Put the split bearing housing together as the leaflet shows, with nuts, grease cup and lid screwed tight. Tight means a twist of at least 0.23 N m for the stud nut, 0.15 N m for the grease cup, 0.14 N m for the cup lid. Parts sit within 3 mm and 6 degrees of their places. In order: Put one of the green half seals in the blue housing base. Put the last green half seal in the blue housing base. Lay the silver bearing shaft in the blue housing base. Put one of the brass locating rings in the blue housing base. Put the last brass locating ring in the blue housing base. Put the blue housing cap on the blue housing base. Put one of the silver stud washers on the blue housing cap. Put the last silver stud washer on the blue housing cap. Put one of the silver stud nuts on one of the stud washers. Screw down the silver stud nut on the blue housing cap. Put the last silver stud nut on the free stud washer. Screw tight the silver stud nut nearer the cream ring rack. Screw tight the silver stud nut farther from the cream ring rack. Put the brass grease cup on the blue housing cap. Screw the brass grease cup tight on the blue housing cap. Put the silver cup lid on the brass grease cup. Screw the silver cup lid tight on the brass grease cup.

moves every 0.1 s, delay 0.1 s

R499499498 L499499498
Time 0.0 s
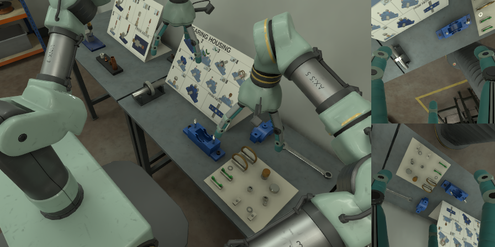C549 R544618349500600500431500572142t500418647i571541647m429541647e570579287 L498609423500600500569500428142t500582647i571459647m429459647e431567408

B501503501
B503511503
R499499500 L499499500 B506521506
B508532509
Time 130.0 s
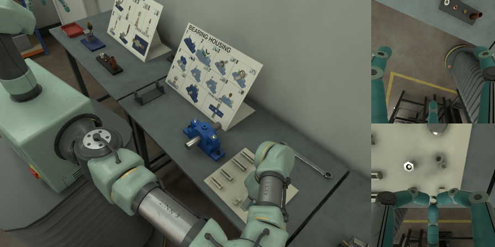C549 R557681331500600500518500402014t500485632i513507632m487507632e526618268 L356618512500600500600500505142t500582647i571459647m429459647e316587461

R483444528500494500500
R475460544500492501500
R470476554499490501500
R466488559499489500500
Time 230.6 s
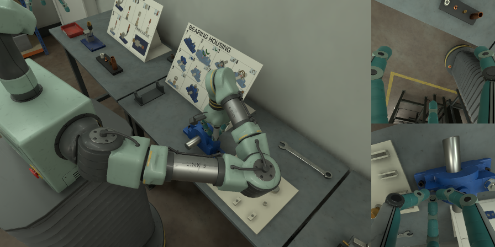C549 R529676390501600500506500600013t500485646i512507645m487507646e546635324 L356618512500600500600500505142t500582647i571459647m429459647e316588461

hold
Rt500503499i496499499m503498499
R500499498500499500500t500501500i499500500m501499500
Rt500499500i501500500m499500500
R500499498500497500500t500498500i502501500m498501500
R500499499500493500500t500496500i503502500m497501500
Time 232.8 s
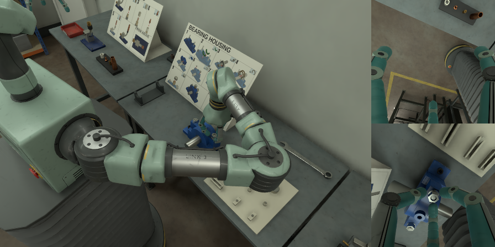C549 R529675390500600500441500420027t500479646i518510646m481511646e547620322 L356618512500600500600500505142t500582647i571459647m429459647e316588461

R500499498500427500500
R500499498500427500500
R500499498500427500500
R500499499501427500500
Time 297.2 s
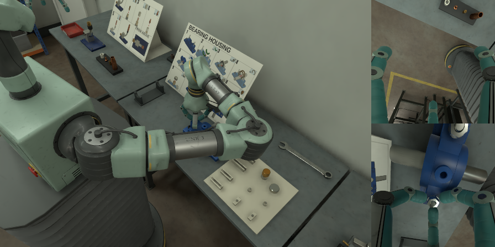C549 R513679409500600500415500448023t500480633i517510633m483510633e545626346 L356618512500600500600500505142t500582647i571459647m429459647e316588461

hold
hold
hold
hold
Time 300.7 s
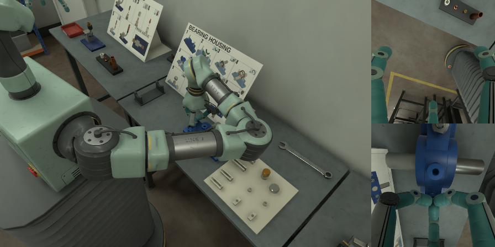C549 R512678409500600501403500476004t500489630i509504631m493506630e545628347 L355618512500600500600500505142t500582647i571459647m429459647e316588461

R501504498500517500500
R501504498500515500500
hold
hold
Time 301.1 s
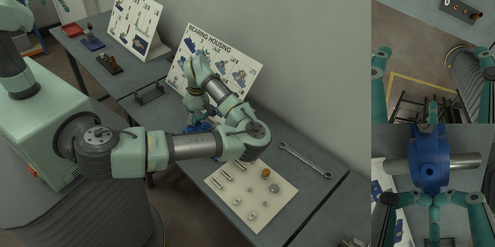C549 R512678409500600501400500491004t500489630i510504631m493506630e545629347 L355618512500600500600500505142t500582647i571459647m429459647e316588461

hold
hold
R500499499
hold
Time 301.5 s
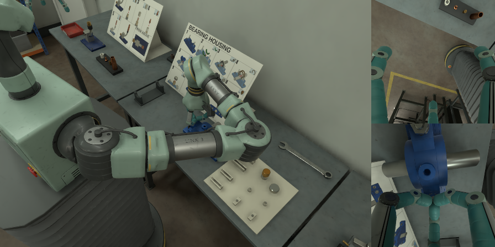C549 R512678409500600500400500496004t500489631i510504631m493506630e544629347 L355618512500600500600500505142t500582647i571459647m429459647e316588461

hold
hold
Rt500510494i486493489m512491490
Rt500504497i494497496m505496496
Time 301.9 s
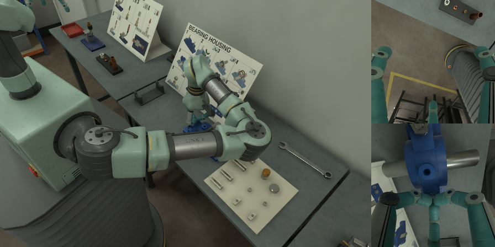C549 R512678409500600500400500496004t500489631i509504631m493506631e544629347 L356618512500600500600500505142t500582647i571459647m429459647e316588461

Rt500499500i501500500m499500500
Rt500498500i502501500m498501500
Rt500496500i503502500m497502500
Rt500495500i504503500m496503500
Rt500493501i506505501m493503501
Rt500494502i506505502m493502502
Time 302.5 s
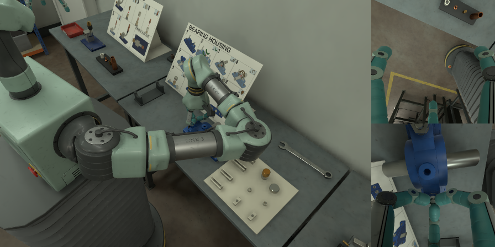C549 R512678409500600500400500495014t500484631i513506630m489509630e544629347 L356618512500600500600500505142t500582647i571459647m429459647e316588461

Ri505504502
Rt500499501
Ri500500501
Rm499500500
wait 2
R501501498500488500500
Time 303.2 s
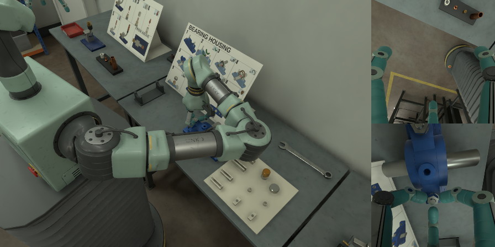C549 R512678409500600500400500495023t500480633i517509633m484510632e544629347 L356618512500600500600500505142t500582647i571459647m429459647e316588461

R501503498500476500500
R501503499500467500500
R500501499500466500500
R499499499500475500500
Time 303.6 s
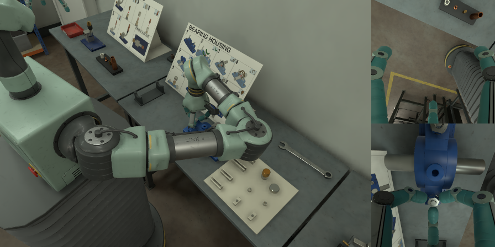C549 R512679409500600500406500467023t500481633i517509633m483510632e545628347 L356618512500600500600500505142t500582647i571459647m429459647e316588461

hold
R499499498500494500500
R500499499
hold
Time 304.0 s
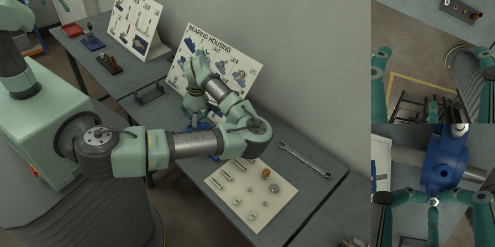C549 R512679409500600500411500455023t500481633i517509633m483510632e545626347 L356618512500600500600500505142t500582647i571459647m429459647e316588461

hold
hold
R500499498t500505500i495497500m504498501
hold
Rt500505500i495497500m504498500
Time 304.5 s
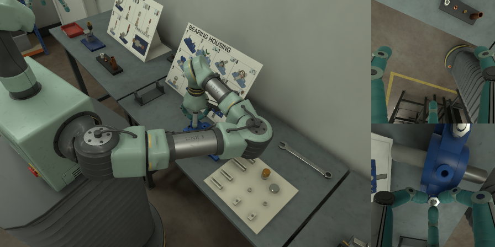C549 R512679409500600500411500455018t500483633i515508633m485509633e545626347 L356618512500600500600500505142t500582647i571459647m429459647e316588461

Rt500499500i500500499m505497499
Rm505497500
hold
Rm505497500
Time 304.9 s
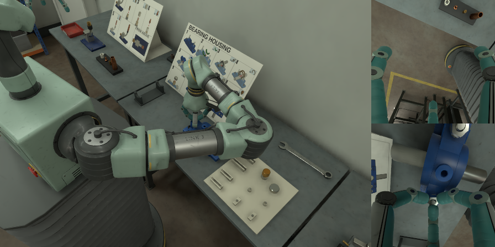C549 R512679409500600500411500455014t500483633i514508632m490506633e545626347 L355618512500600500600500505142t500582647i571459647m429459647e316588461

Rt500503498i496498498m504498497
Rt500507496i491495494m509495492
Rt500511494i486492490m514492488
Rt500509495i487493491m513492490
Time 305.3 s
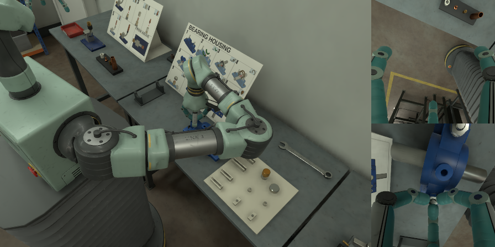C549 R512678409500600500411500455010t500486631i512507631m491505632e545626347 L355618512500600500600500505142t500582647i571459647m429459647e316588461

hold
R501501499500503500500t500509494i487493491m514492489
R502501499500507500500i487492490
R502502499500511500500t500510494i486492490m515491488
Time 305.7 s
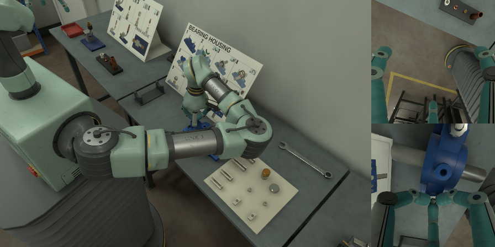C549 R512678409500600500410500456009t500487631i511507631m491505632e545626347 L355618512500600500600500505142t500582647i571459647m429459647e316588461

R502502498500514500500m515491487
R502503498500515500500t500508495i486492490
R502503498500516501500t500509494i486492489m514492488
R502504498500516501500i485492488m515491487
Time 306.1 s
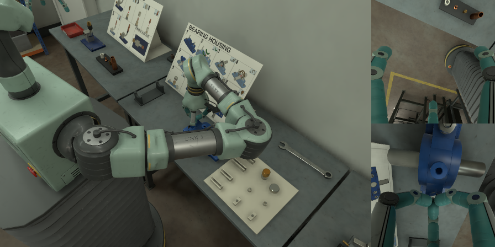C549 R512678409500600500404500471005t500489630i510505631m493504631e545627347 L355618512500600500600500505142t500582647i571459647m429459647e316588461

R502504497500516500500
R502504497500516500500
R501503497500516500500
R501503497500514500500
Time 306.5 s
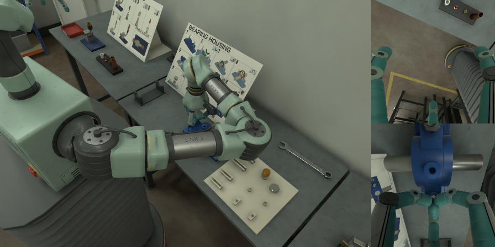C549 R512678409500600500401500488005t500489630i511505631m494505631e545629347 L355619512500600500600500505142t500582647i571459647m429459647e316587461

hold
hold
hold
hold
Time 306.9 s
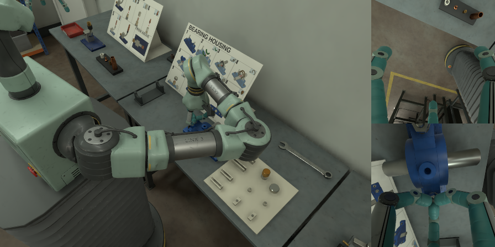C549 R512678409500600501400500496005t500489630i511505631m494505631e544629347 L355618512500600500600500505142t500582647i571459647m429459647e316587461

R501499499500500500500
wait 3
Rt500508494i486493489m513491488
Rt500504498i494497496m506496496
Rt500499500i501500500m499500500
Rt500498500i502501500m498501500
Rt500496500i503502500m497502500
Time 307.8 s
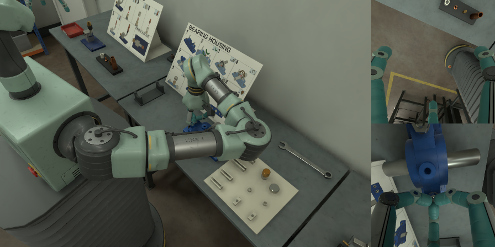C549 R512678409500600500400500496006t500488630i511505631m493505631e544629347 L355618512500600500600500505142t500582647i571459647m429459647e316588461

Rt500495500i504502500m496502500
Rt500494501i506504501m492504501
Rt500494502i506504502m491504502
R499499498t500497502i504504502m491504502
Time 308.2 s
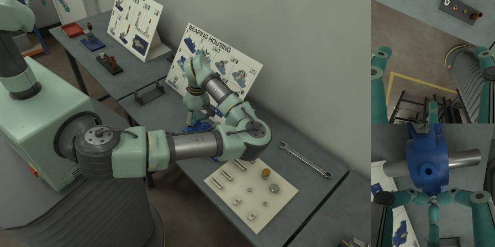C549 R513678409500600500400500496019t500482631i516508631m486509631e544629347 L356618512500600500600500505142t500582647i571459647m429459647e316588461

Rm496502501
Ri499501501m499500501
Ri499500500m501499500
hold
R500499499
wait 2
R500501498500488500500
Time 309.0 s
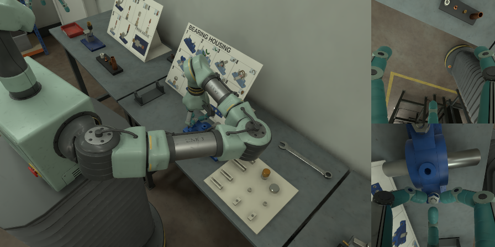C549 R512678409500600500400500496023t500481633i517510632m483510633e544629347 L356618512500600500600500505142t500582647i571459647m429459647e316588461

R500503497500476500500
R501503497500467500500
R501501498500466501500
R501500499500474501500
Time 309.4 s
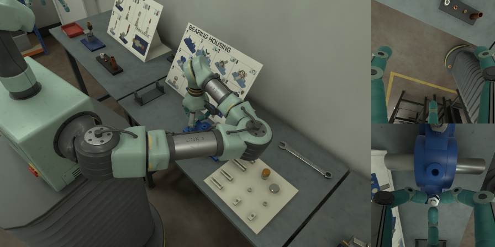C549 R512679409500600500406500467023t500481633i517510632m483510633e545627347 L356618512500600500600500505142t500582647i571459647m429459647e316588461

hold
R500499499
hold
hold
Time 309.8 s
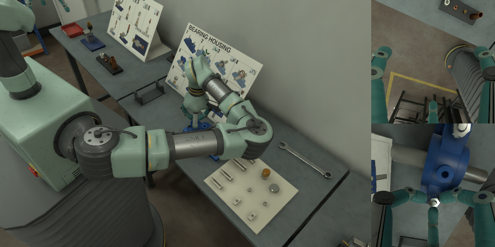C549 R513679409499600500411500455023t500481633i517510632m483510633e545626347 L356618512500600500600500505142t500582647i571459647m429459647e316588461

hold
Rt500505500i496497500m504498500
hold
Rt500505500i496497500m504498500
Rt500504500i496498500m504497500
Rt500504500i496498500m504497500
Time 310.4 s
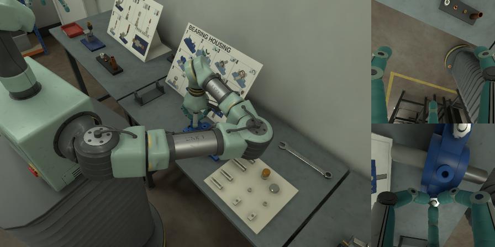C549 R512679409499600500411500455014t500486633i513508633m487508633e545626347 L356618512500600500600500505142t500582647i571459647m429459647e316588461

Rt500502500i499500500m504497500
Rt500502498i496498497m503499498
Rt500508494i489494492m510495492
Rt500509494i488493491m511494491
Rt500510493i486492490m513493490
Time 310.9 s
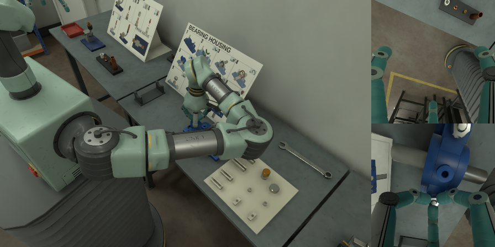C549 R513679409499600500411500455010t500488633i512507633m489506633e545626347 L356618512500600500600500505142t500582647i571459647m429459647e316588461

Rt500511493i485491489m514492489
Rt500512491i484490487m515491487
Rt500513491i483490486m516491487
Rt500513490i482490485m517490486
R500500499500503500500t500512491i484491487m515491487
R500500499500507500500t500513490i483490486m516491486
R500500499500511500500t500512491i484491488m515492488
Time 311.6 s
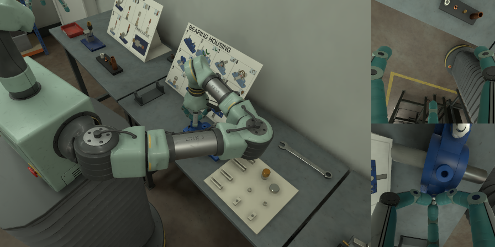C549 R513679409500600500410500457008t500488632i511507632m490505631e545626347 L355618512500600500600500505142t500582647i571459647m429459647e316588461

R500501498500514500500t500513491i483490486m516491487
R499503498500515500500t500514490i482489485
R499503497500516500500m515491487
R499504497500516500500
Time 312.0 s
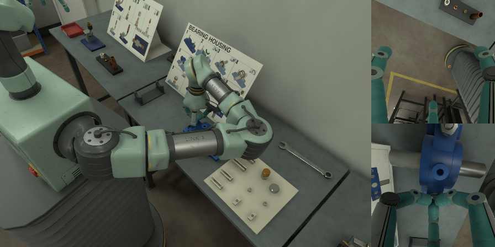C549 R513678409500600501404500471005t500489632i510506631m493505631e545627347 L355618512500600500600500505142t500582647i571459647m429459647e316588461

R499504497500516500500
R499504498499516500500t500511493
R500504498499516500500
R500504498500513501500t500511492
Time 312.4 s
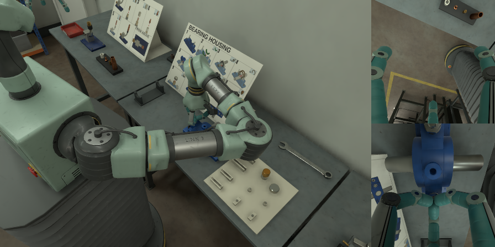C549 R513678409500600500401501488004t500491631i510505631m493505631e545628347 L355618512500600500600500505142t500582647i571459647m429459647e316588461

R500504498500509501500
hold
hold
hold
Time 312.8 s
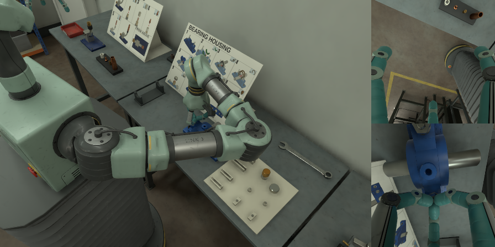C549 R513678409500600501400500496004t500491631i510505631m493506631e545629347 L355618512500600500600500505142t500582647i571459647m429459647e316588461

hold
R500499499
hold
hold
hold
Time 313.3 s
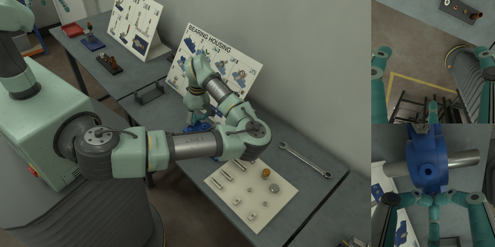C549 R513678409500600500400500496004t500491631i510505632m493506631e545629347 L356618512500600500600500505142t500582647i571459647m429459647e316588461

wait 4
R500499499
hold
hold
hold
Rt500509493i486493489m511492489
Rt500504497i494497496m505497496
Rt500499500i501500500m499500500
Rt500498500i502501500m498501500
Rt500496500i503502500m497502500
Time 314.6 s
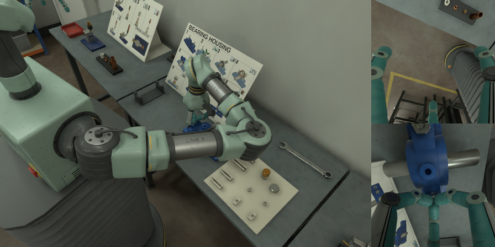C549 R513678409500600500400500496005t500490631i511505632m493506631e545629347 L356618512500600500600500505142t500582647i571459647m429459647e316588461

Rt500495500i504503500m496503500
Rt500493501i506504501m493504501
Rt500494501m493503501
Ri504503501
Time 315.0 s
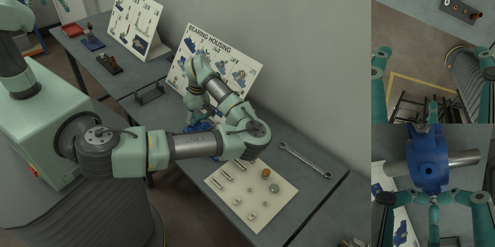C549 R513678409500600500400500496019t500483632i516508632m486509632e545629347 L356618512500600500600500505142t500582647i571459647m429459647e316588461

Ri502502501
Ri500501501
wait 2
R500502498500488500500
R499504497500476500500
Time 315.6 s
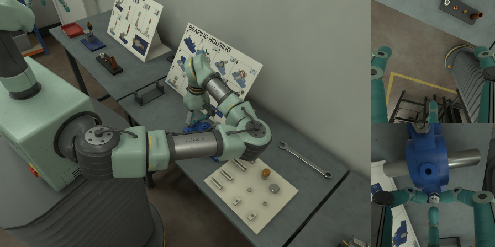C549 R513678409500600500400500496023t500481632i517510633m484510632e545629347 L356618512500600500600500505142t500582647i571459647m429459647e316588461

R499503497500466500500
R500501497501465500500
R500499498500474500500
hold
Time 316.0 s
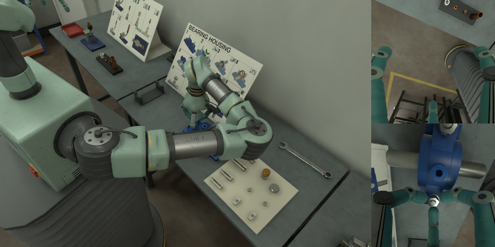C549 R512679409500600500409500460023t500481632i517510633m484510632e545626346 L356618512500600500600500505142t500582647i571459647m429459647e316588461

hold
hold
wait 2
Rt500505501i495497500m503497501
hold
